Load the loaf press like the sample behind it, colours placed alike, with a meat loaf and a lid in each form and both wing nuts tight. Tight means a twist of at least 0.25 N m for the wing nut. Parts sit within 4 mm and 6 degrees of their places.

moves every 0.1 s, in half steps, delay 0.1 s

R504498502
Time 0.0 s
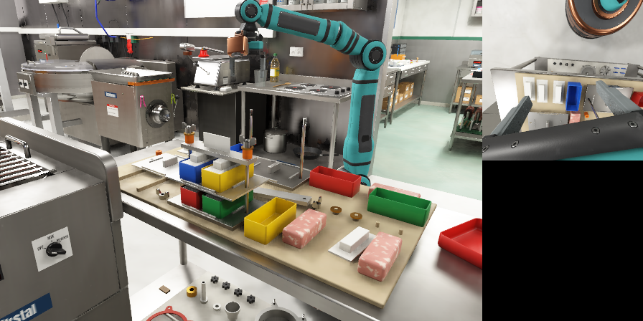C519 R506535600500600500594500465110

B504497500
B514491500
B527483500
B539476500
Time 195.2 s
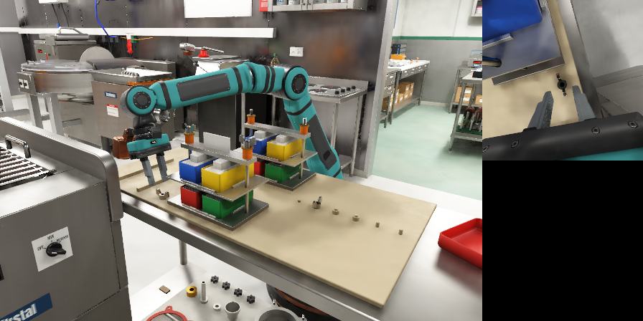C519 R441598482522596481434501425034

hold
R508514500
R512532496
R516544493
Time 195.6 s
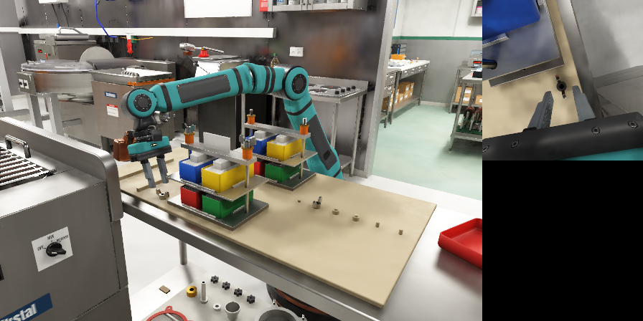C519 R442601482522596481434500425034

R516544493
R512528494
hold
hold
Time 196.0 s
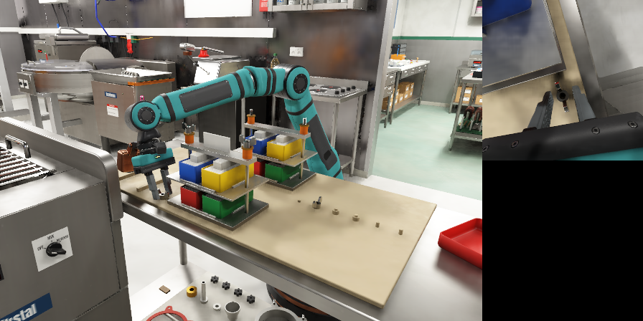C519 R444607481522596481434500425034

R502496500500500500466
hold
hold
hold
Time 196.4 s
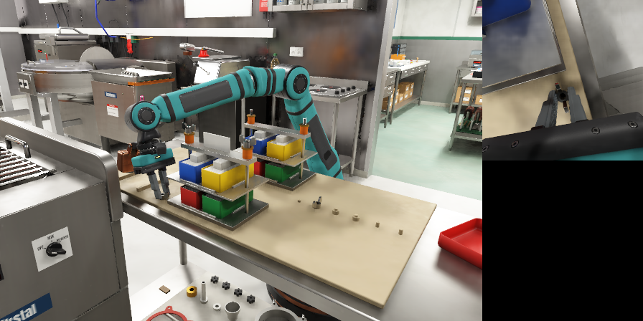C519 R444607480522596481434501425019

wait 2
R498486508
R491474520
R484460550
R487456582
R509464606498496500500
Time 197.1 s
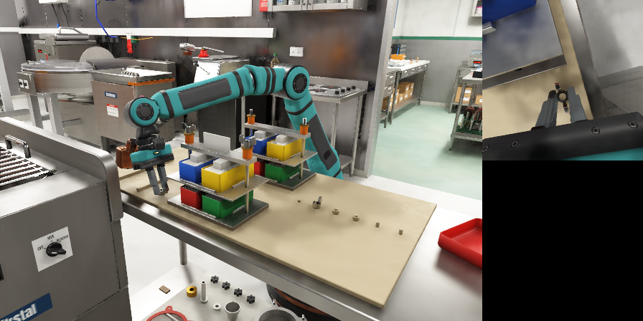C519 R442604484522596481434500425019

R538476613500492500500
R567492608500488500500
R581502599502484502500
R589514587502482502500
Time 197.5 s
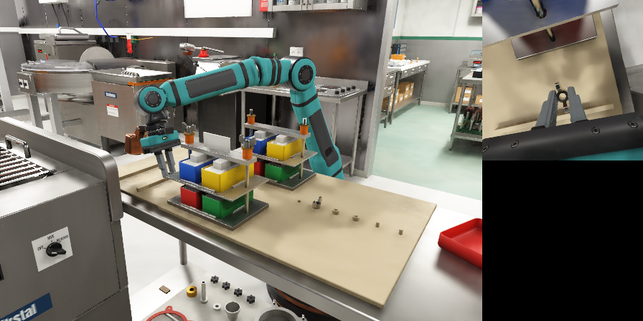C519 R449599506523595481438500422019

R588524573502482500500
R566528550502486500500
R539528529
R518524513500498500500
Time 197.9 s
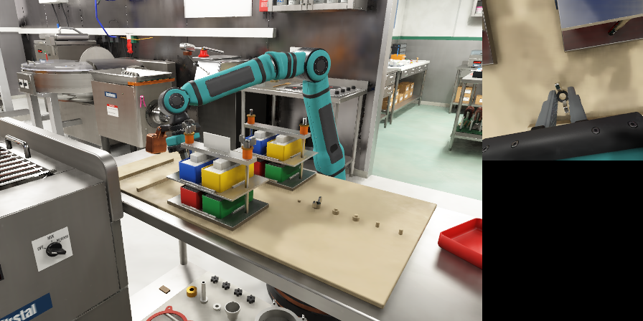C519 R463604518524596484446500416019

R508516506
R502508504
hold
hold
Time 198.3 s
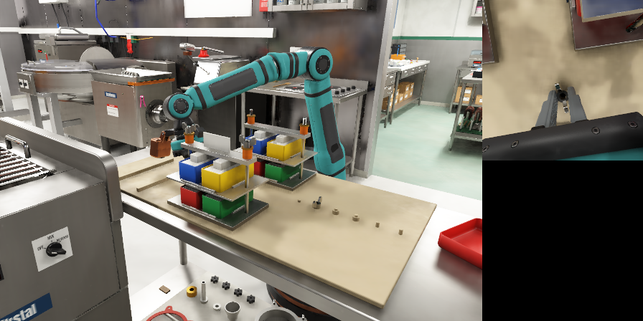C519 R464607519525596484446500416019

R502496500
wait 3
R502498502500500500515
hold
hold
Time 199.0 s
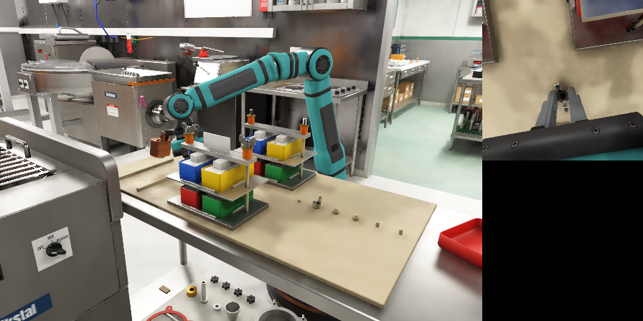C519 R464607519525596484446500416029

R502496500
R502492500502498504500
R502484502506494512500
R502476502511490520500
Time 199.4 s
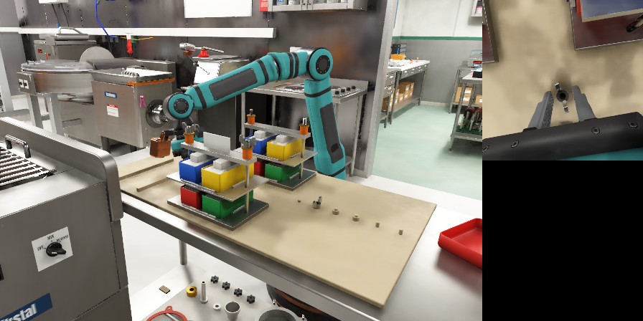C519 R464606519522596486447500415034

R502474502513488524500
R500476500515486526500
R498476502515486528500
R500480500513488524500
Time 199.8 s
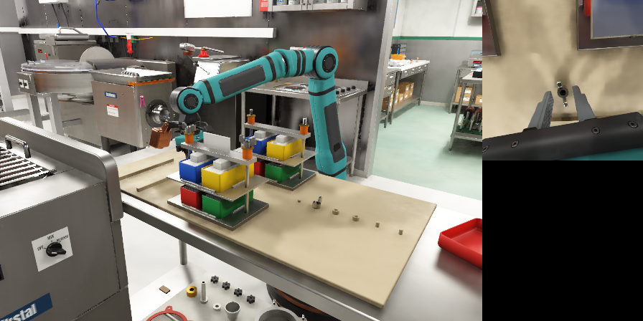C519 R463603519509599495454500411034

R500486500507494516500
hold
hold
R504498502500500500500
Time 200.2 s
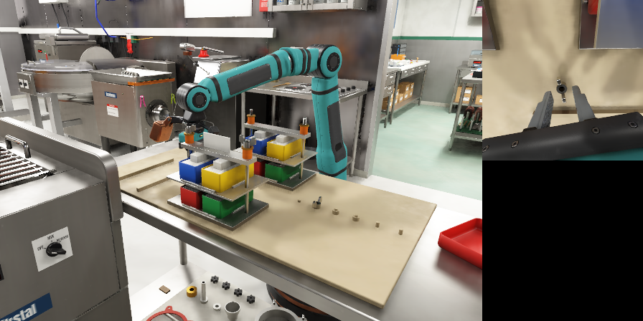C519 R463601519500600500457500410034

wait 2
R504496500500498500500
R504500500502498500500
R504524500
R504546502
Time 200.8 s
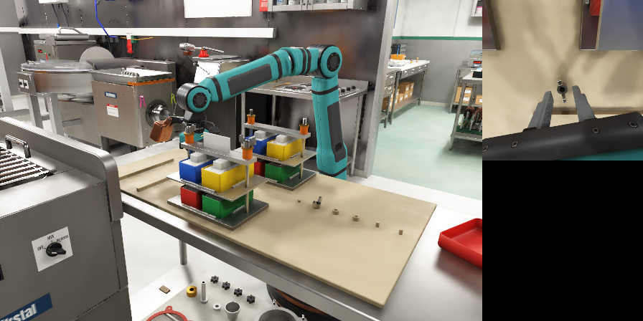C519 R463601519500600500458500409034

R504542502
hold
hold
R502496500500500502466
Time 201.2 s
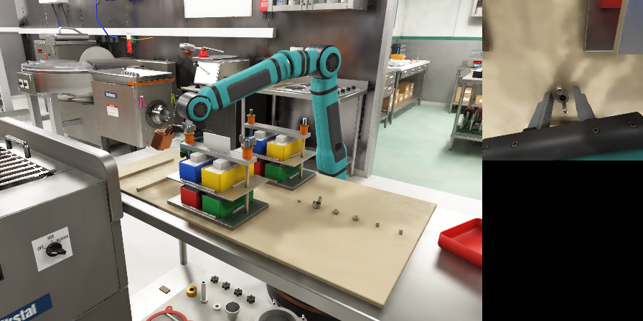C519 R464608519500600501458501409034

hold
hold
hold
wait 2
R502486502
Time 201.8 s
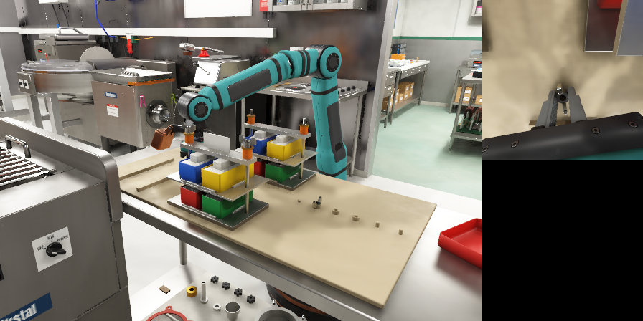C519 R464608519500600501458500409019

R504472504
R516438512
R531408523500498500500
R545388531
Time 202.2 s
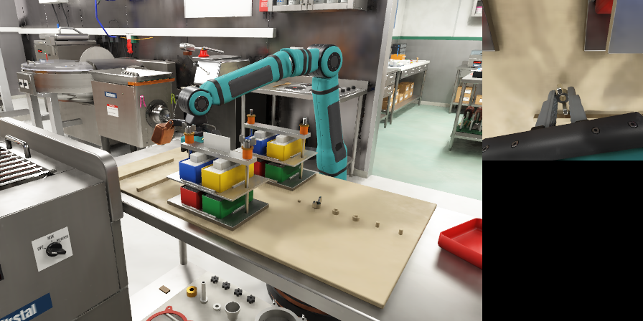C519 R466599521499600501458500409019

R553390536500496500500
R557394538
R561396540500496498500
R563394542
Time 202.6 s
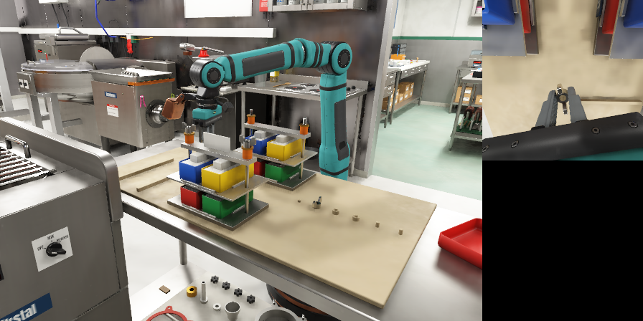C519 R476579528499600500460500408019

R563396542
R563396542500498500500
R563396542500496500500
R565400542
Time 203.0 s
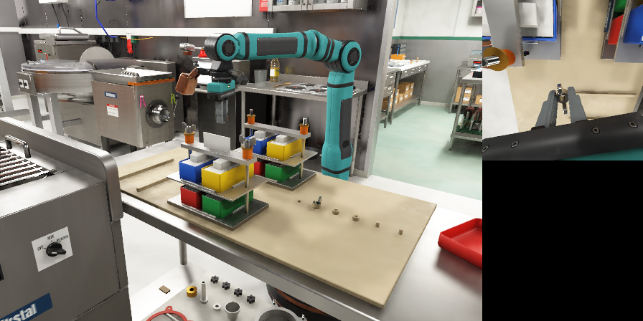C519 R487560535500600500462500408019

R565412542500496498500
R567458544500496498500
R563508542
R545526529500498500500
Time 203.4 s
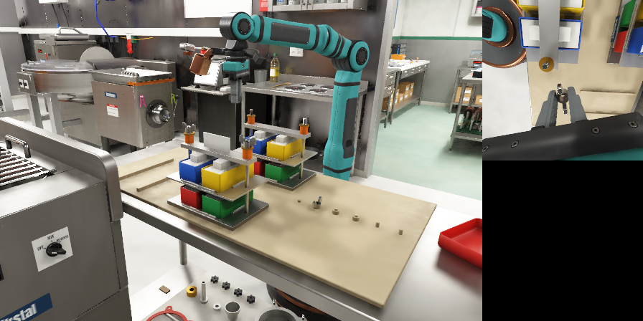C519 R498551543500600500464500407019

R524514515
hold
hold
hold
R522494495
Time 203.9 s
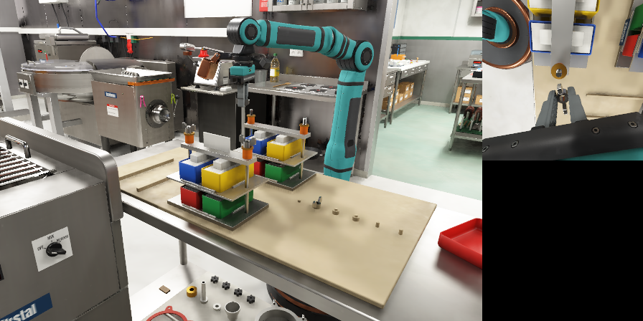C519 R501553545500600500464500407019

R540492487
R546494485
R534502489
R516508493
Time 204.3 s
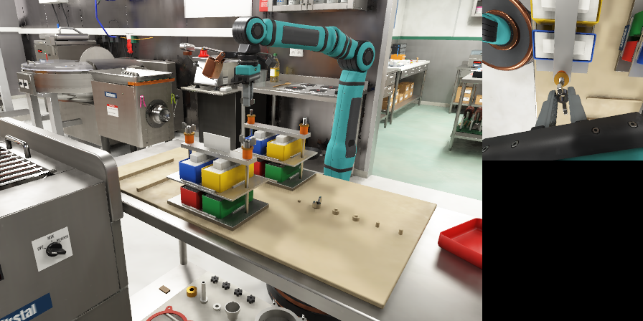C519 R506552543500600500464500407019

R506510498500500500500
R502510500
R502512502
hold
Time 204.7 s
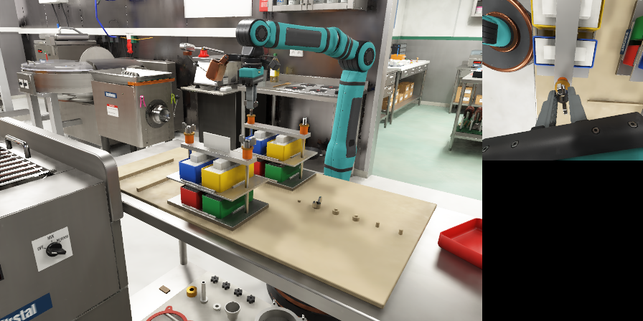C519 R508554542500600500464500407019

hold
hold
hold
hold
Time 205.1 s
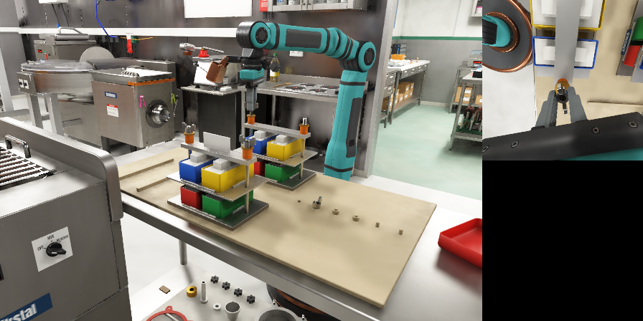C519 R508555542500600500464500407019

R502506502
R502512500
R502516500
R502512502
hold
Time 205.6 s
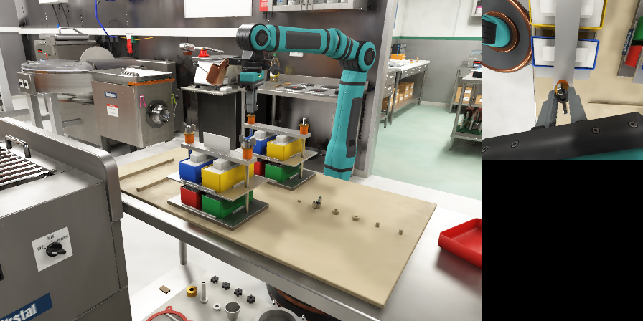C519 R509558542500600500464500407019

hold
R500500502500544500500
R500500500500588500500
R500500500500618500500
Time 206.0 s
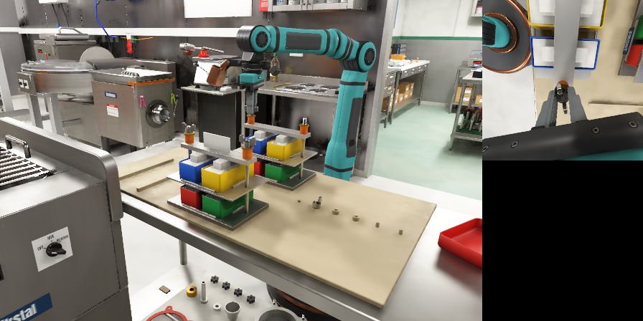C519 R509558542500600500458500409019

R500500500500624500500
R500500500500624500500
R500500500500624500500
R500500500500624500500
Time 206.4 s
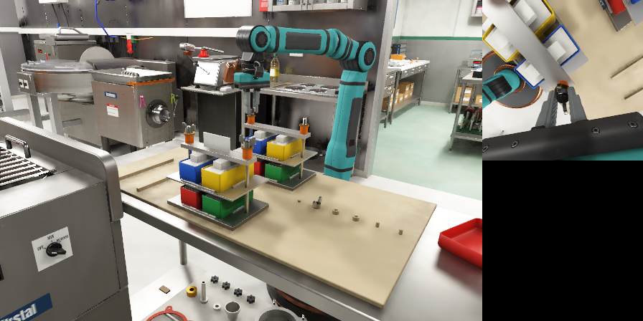C519 R508558542500600500404500474019

R500500500500618500529
R500500500500580500500
R502500502500538500500
R502498502
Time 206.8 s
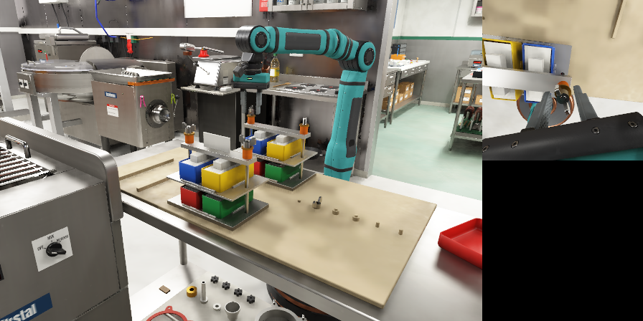C519 R508559542500600500407500537048

R504496502
R510484498
R518474501
R524476515498492500500
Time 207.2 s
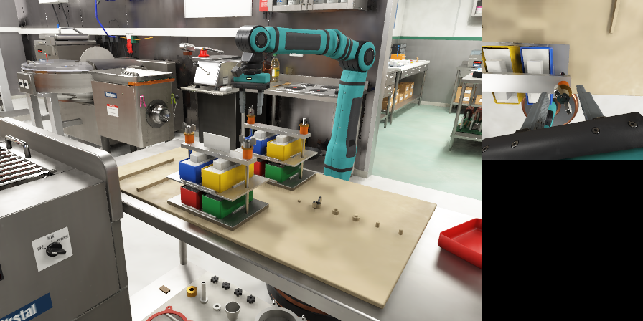C519 R509557541500600500408500538048

R527488531500482500500
R535496531500476500500
R541498517500476500500
R544498497500476500500
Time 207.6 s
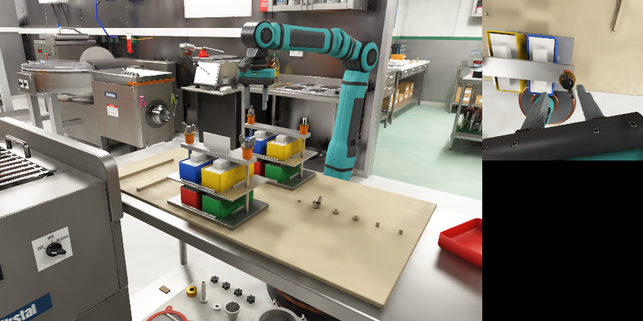C519 R514555546500600500404500528048

R539498483500476500500
R525498473500474500500
R509498466500474500500
R495498464500476500500
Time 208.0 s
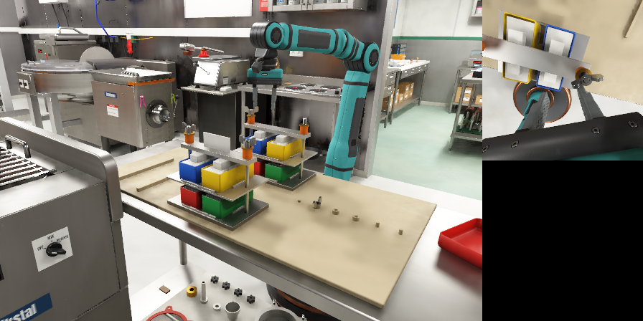C519 R520555543500600500401500512048

R487496464498476500500
R473498475498476500500
R462498493498474500500
R462500515500476500500
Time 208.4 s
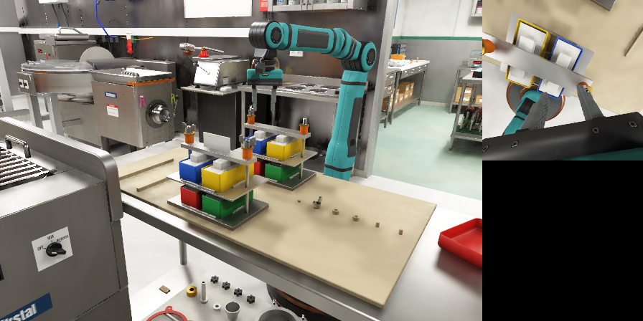C519 R518555537500600500400500499048

R467500531500476500500
R477498543500476500500
R486498550500476502500
R500498550500476502500
